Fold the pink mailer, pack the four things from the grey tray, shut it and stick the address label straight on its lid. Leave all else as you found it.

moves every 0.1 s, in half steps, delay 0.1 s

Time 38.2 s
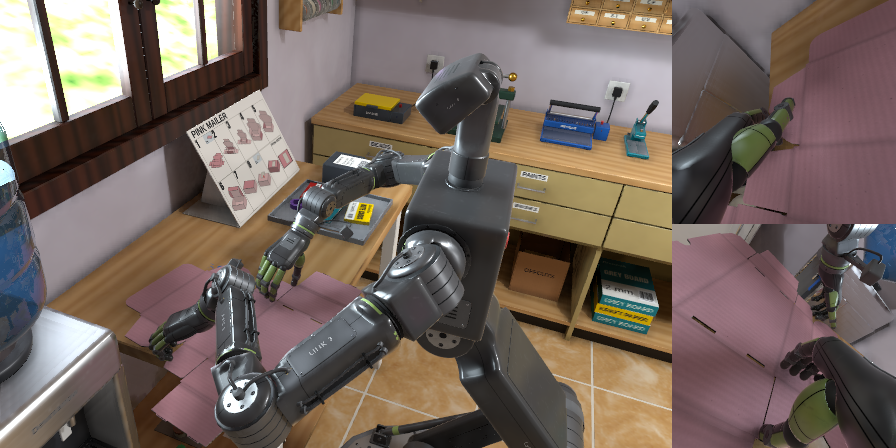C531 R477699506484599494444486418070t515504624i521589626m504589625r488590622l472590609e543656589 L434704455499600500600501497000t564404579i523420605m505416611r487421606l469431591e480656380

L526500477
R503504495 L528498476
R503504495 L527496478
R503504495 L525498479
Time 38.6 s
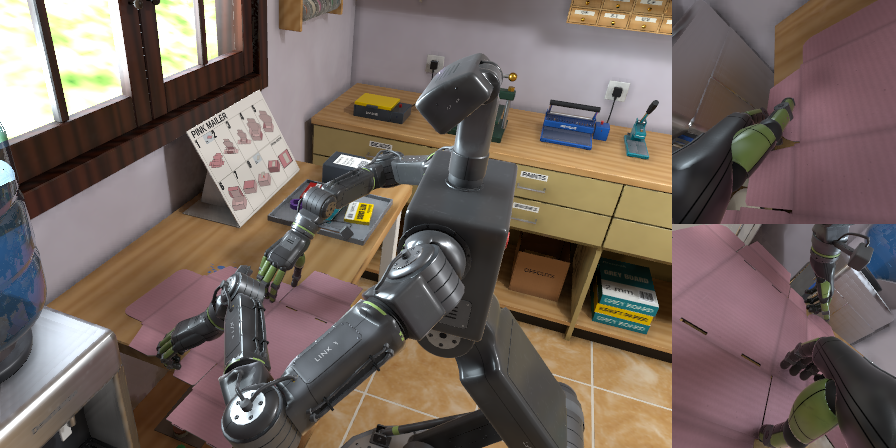C531 R477699506484599494444486418071t515503624i521589626m504589625r488590622l472590609e543656589 L440704450499600500600501497000t564404579i523420605m505416611r487421606l469431591e484655374

Rt504503500 L523500480
R505504496 L523500482
L523498486
R503504497 L519498487m500501501
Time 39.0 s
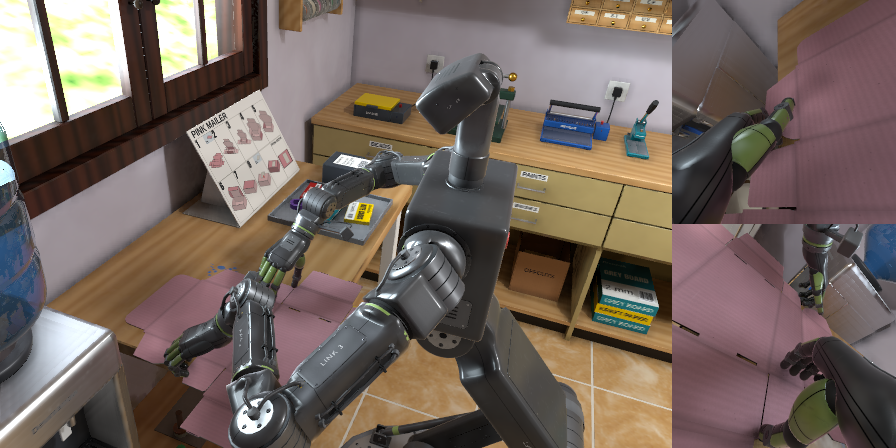C531 R478699505484599494444486418070t516504624i521589626m504589625r488590622l472590609e543656589 L445704446499600500600501497000t564404579i523420605m505415611r487421606l469431591e487654370

R503502497 L515498489
R503502497 L514498491
Lm499500500
hold
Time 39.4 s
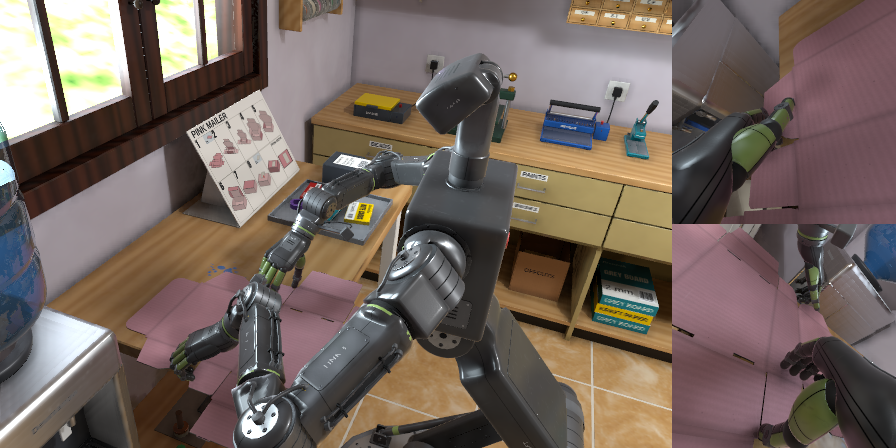C531 R478699505484599494444486419070t516504624i521589626m504589625r488590622l472590609e542657588 L447704444499600500600501497000t564404579i523420605m505416611r487421606l469431591e489653367

Rt502502501 L502498499
hold
L502498499
R502504499
R501504502 L499498504m501501500 B499501500
R499504504 L498498507 B498502500
R498504507t501502500 L498498507 B496503500
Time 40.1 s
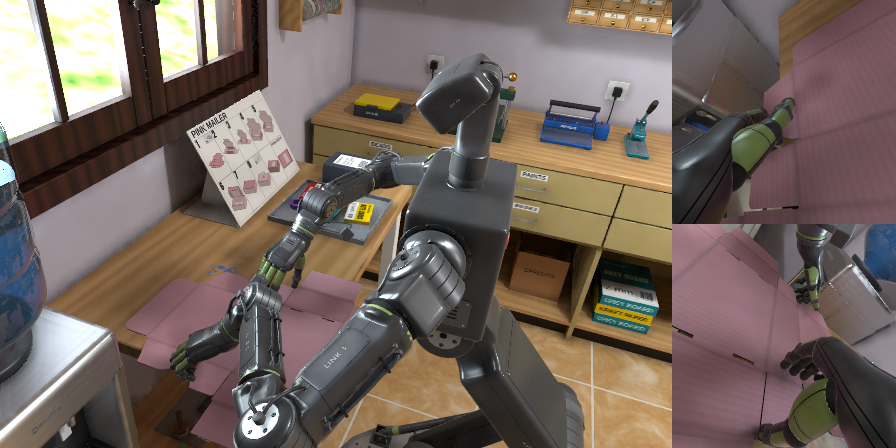C531 R478699505484599494444486419070t516504625i521589626m504589625r488590622l472590609e542657588 L447704444499600500600501497000t564404579i523420605m504416611r487421606l469431591e489653367

R496504508 L496498508 B495504500
R495504510 L495498510m499500500 B495504499
R494504513 L493498511e487500513 B494505499
R491504516 L490498514 B493506500
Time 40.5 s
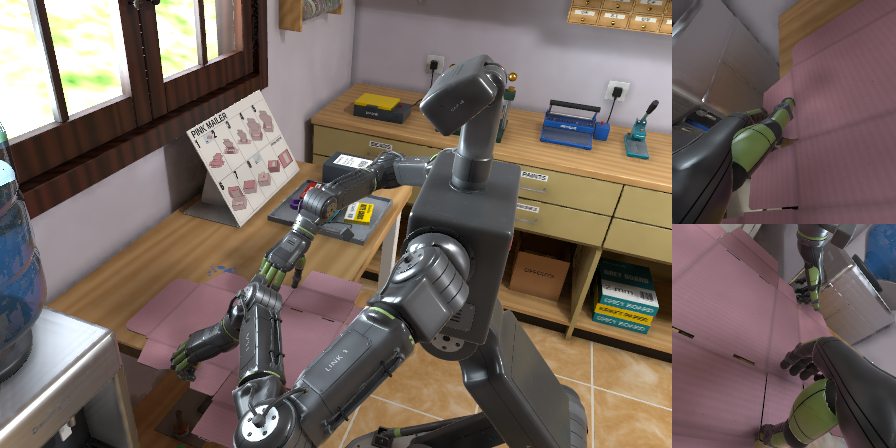C531 R478699505484599494444486419070t515504624i521589626m504589625r488590622l472590609e544656587 L448704444499600500600501496000t564404579i523420605m505416611r487421606l469431591e489654367

R491504516 L491498516 B493506500
R489504516 L491498518500498500500 B492507499
R488504521 L490498520m501500500 B491508499
R488504521 L488498521 B490508499
